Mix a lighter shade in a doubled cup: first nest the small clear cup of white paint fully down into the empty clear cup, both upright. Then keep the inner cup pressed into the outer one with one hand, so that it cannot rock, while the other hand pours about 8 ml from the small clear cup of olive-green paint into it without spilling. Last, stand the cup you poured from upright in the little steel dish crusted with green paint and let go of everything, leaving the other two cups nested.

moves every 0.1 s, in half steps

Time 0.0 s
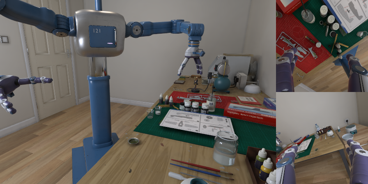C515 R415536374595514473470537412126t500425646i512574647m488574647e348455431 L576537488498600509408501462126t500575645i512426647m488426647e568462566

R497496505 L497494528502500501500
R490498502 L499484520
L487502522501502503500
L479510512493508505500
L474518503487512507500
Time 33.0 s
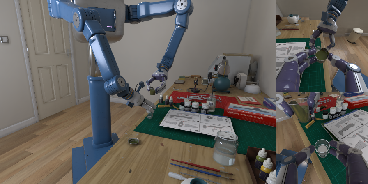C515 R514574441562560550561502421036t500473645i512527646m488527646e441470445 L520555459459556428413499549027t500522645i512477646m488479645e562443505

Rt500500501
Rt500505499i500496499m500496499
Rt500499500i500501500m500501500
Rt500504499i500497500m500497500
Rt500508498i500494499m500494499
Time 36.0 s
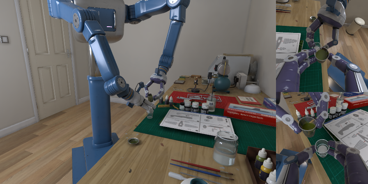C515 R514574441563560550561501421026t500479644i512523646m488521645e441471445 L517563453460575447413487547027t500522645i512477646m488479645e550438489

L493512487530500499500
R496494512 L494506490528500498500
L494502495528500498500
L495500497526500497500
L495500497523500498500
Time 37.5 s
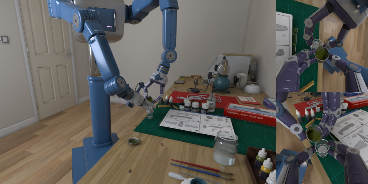C515 R514574441563560549561501421026t500479644i512523646m488521645e441471445 L516565449463592490412469537027t500522645i512477646m488479645e531431476

L496498503512500499500
L497498501509498500500
L497500501509498500500
L497500501510500498500
L497498501512500499500
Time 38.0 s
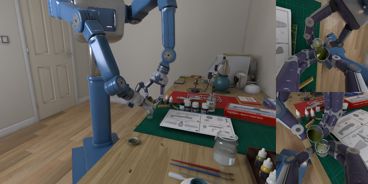C515 R514574441563560550561501421026t500479644i512523646m488521645e441471445 L516565449464593499412466533027t500522645i512477646m488479645e528431474

L496498500512500499500
L497498501511500501500
L497500501511500501500
L500498500509500500500
L499498502509500500500
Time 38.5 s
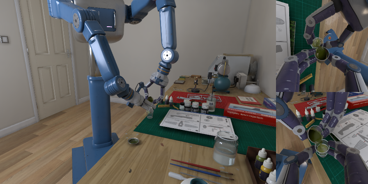C515 R514574441563560550561501421026t500479644i512523646m488521645e441471445 L517564449464593508412464530027t500522645i512477646m488479645e526432472

L497498501507500499500
hold
hold
hold
R496496512
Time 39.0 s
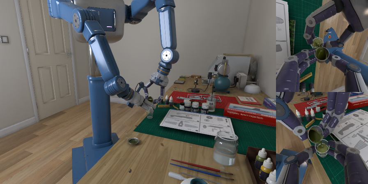C515 R514574441563560550561501421026t500479644i512523646m488521645e441471445 L517565449465593511412463529027t500522645i512477646m488479645e525433472

hold
hold
hold
Ri500487496m500492499
hold
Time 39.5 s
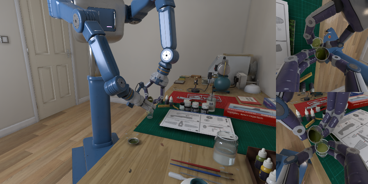C515 R514574441563560550561501421026t500479644i512522646m488520645e441471445 L516564449465593511412463529027t500522645i512477646m488479645e525433472

hold
hold
hold
hold
L496498503495500502500
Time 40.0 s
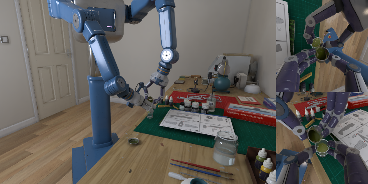C515 R514574441563560549561501421026t500479644i512522646m488520646e441471445 L516564449465593511412463529027t500522645i512477646m488479645e525433472

L497498505490500502500
L497500505483500503500
L497500505477500502500
L496500507472500502500
L496500509471498504500
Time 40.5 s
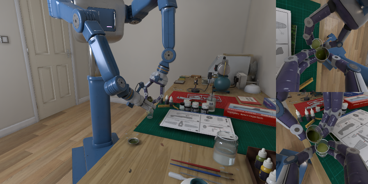C515 R514574441563560549561501421026t500479644i512522646m488520646e441471445 L516565449463593494412467535027t500522645i512477646m488480645e529431474

L496500512470500503500
L496500512468500502500
L496498512465500503500
L496500513463500502500
L498498517463500502500
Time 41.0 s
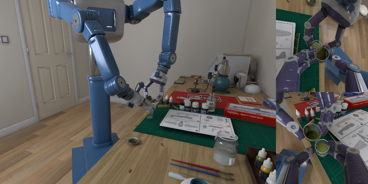C515 R514574441563560549561501421026t500479644i512522646m488520646e441471445 L516565450461587468413477543027t500522645i512477646m488480645e538432480

L500498518462500501500
L504492520462500501500
L507486521462500501500
L509476527462500501500
L512470530463500502500
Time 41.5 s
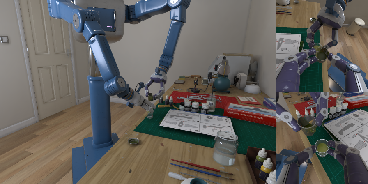C515 R514574441563560549561501421026t500479644i512522646m488520646e441471445 L518561454460571442413491548026t500522645i512477646m488480645e551438491

L512468529466500501500
L512472526470500501500
L510478521479500501500
L506486514487500503500
L503492508493500501500
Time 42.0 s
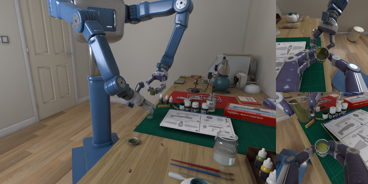C515 R514574441563560549561501421026t500479644i512522646m488520646e441471445 L520555458460558429413499549026t500522645i512477646m488480645e561442504

hold
L500500504500500500500
hold
hold
hold
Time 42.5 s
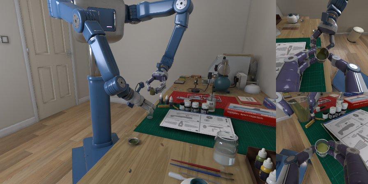C515 R514574441563560549561501421026t500479644i512522646m488520646e441471445 L520555459460557429413500549026t500522645i512477646m488480645e561442505

hold
hold
L499502502504500500500
L498506499507500499500
L495512493514500498500
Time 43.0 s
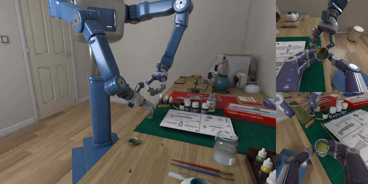C515 R514574441563560549561501421026t500479644i512522646m488520646e441471445 L520556458460560431413498549026t500522645i512477646m488480645e561442503

L493518487521500499500
L491524482525500499500
L488528480528500498500
L488524480530500497500
L488520483532500498500
